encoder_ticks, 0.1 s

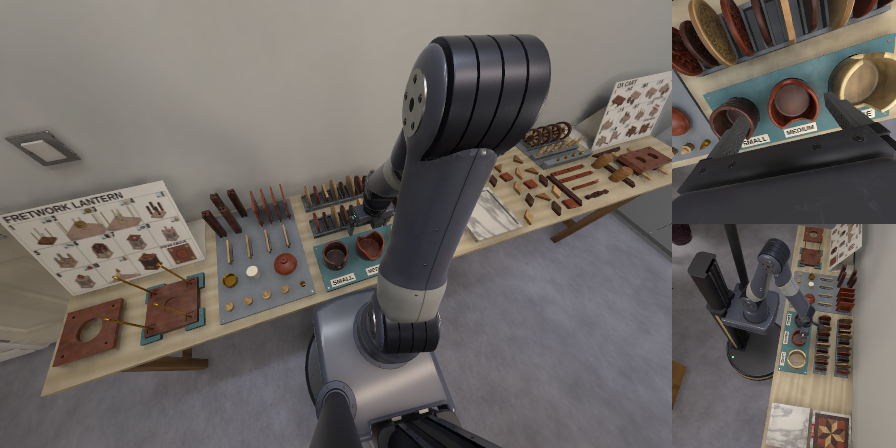R joints 9 26 120 2 30 -17, 372 -43 932, 9 1 -100, 12 -99 0, 110. Torso joints 552. Base. Head -12 57. Camera 8 139 1564, 53 -11 -84, -20 -98 0
2147,2339,3413,2074,2385,1850,110,552,0,0,2048,1916,2700

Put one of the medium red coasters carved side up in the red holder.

2119,2332,3368,2068,2447,1878,110,552,0,0,2048,1916,2700
